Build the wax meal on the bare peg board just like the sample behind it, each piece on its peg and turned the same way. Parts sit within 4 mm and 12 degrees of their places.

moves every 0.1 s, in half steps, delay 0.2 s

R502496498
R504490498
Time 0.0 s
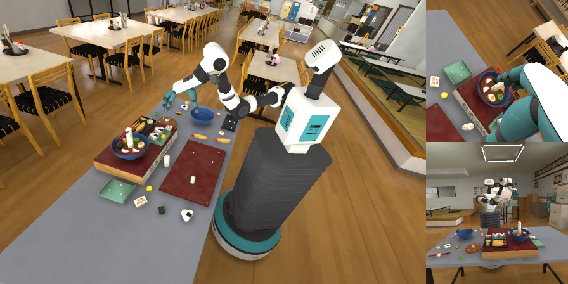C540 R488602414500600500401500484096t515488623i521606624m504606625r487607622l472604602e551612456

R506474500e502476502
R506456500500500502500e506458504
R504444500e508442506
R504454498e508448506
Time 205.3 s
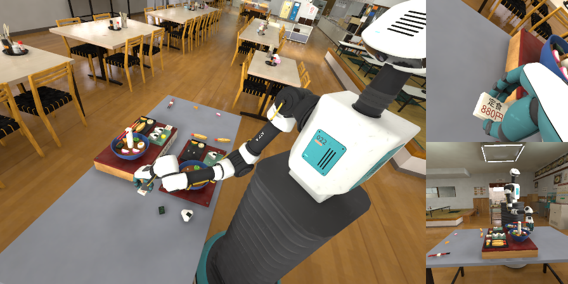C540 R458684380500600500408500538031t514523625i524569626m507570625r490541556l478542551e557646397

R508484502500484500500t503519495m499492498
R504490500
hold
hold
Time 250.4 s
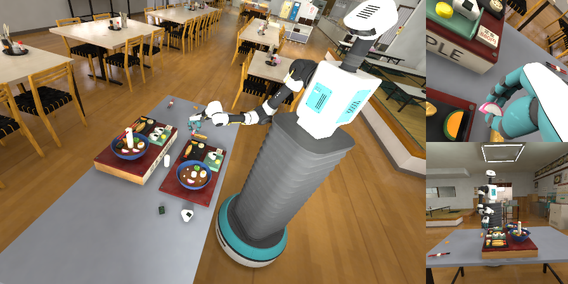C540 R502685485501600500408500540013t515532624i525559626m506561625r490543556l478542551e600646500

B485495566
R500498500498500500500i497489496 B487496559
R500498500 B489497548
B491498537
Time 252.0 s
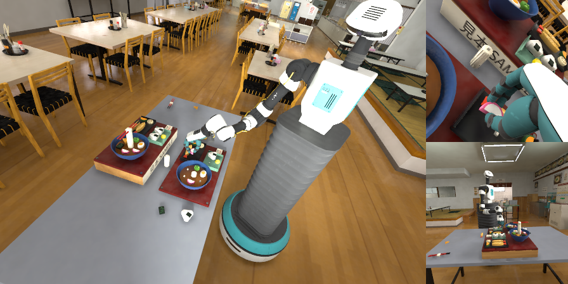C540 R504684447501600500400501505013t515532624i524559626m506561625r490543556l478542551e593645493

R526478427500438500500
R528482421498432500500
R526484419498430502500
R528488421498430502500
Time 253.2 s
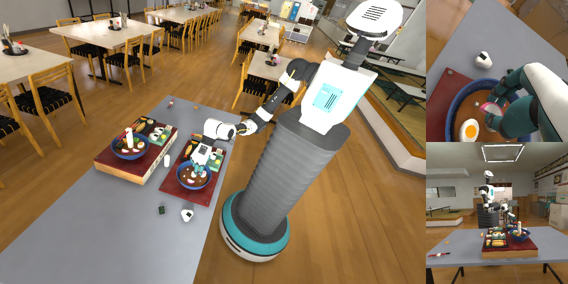C540 R518679405500600498464498407013t515532624i524559626m506561625r490543556l478542551e588644475

R504516496500496500500
R502508500
hold
hold
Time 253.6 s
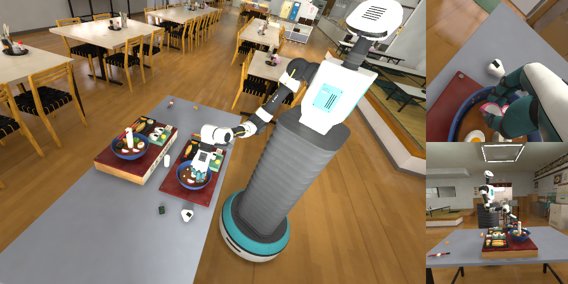C540 R519685402500600498476499403013t514532624i524559626m506561625r490543556l478542551e587643472

hold
R504498500
R504504500500502500500
R502508502
R502510502
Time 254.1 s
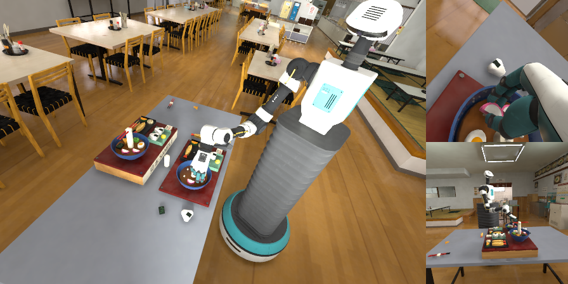C540 R519685402500600498476498403013t514532624i524559626m506561625r490543556l478542551e587643472

R502508500
R502508498
R502508498
R502510500
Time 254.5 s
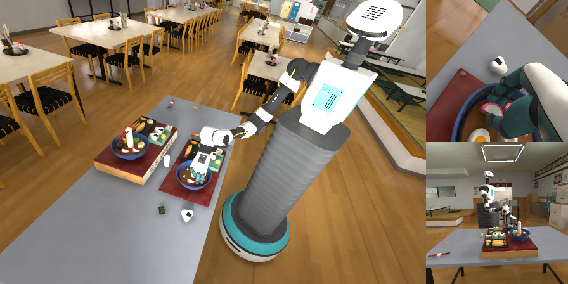C540 R519688402500600498475498403013t514532624i524559626m506561625r490543556l478542551e587643472

R504508500
hold
hold
R502498500t502509498i499495498m500496499
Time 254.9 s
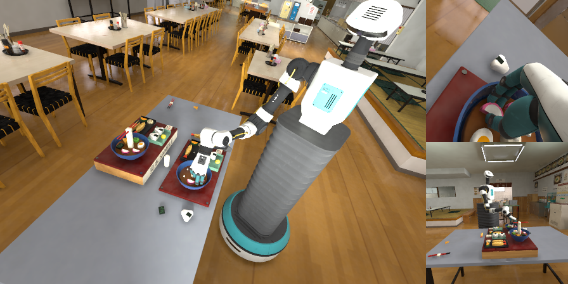C540 R519689402500600498475498403013t514532624i524559626m506561625r490543556l478542551e588643472

R502496500t501500500i500501500m500499500
Rt500498500i500502500m500502500
R504494502t500496500i500504500m500504500
R504490502t500494500i500508500m500507500r500499502l500499501
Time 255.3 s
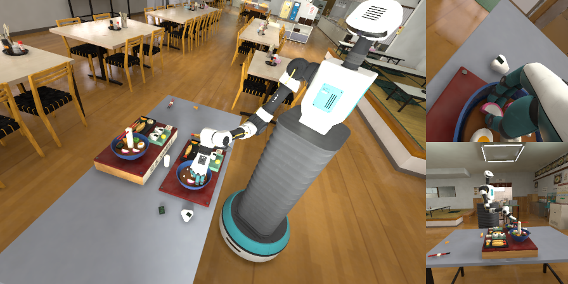C540 R519689402500600498475498403015t515531625i524560626m506561626r490543556l478542551e588643472

R502484502t500496500m500507500r500498506l501498505
R502470500i500504500m500502500r500499504l500499503
R502462500t501499500r500499503l501498506
R502470500t501500500r500499505
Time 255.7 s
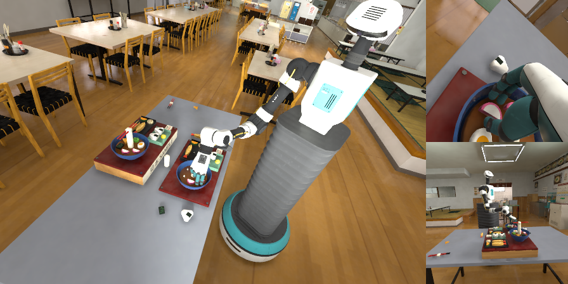C540 R519688402500600498475498403027t514526625i524568626m506569625r490541559l478541554e588643472

R502486500
Rt500501500r500500504l500500502
hold
Rr500500501l500500501
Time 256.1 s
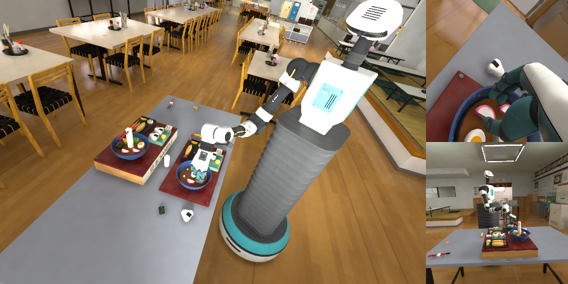C540 R519683402500600498475498403027t515526625i524568626m506567625r490540564l479539558e587643472

R502490500r500500501
R502480502
R495470510500506500500
R489466523500512500500
R478470539500518500500t500491500i500508500m500508500
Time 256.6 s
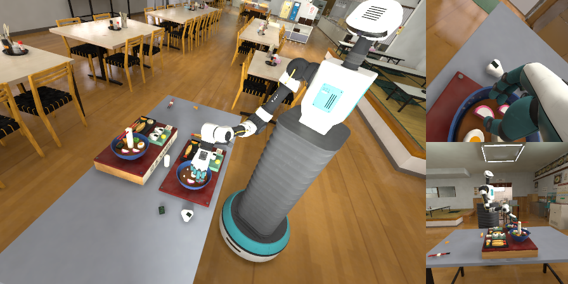C540 R519682402500600498475498403026t515527625i524568626m506567625r490540566l479539559e587643473

R469478550500524500500
R465486558500528500500m500507500
R467494558500530500500
R469498552500526500500
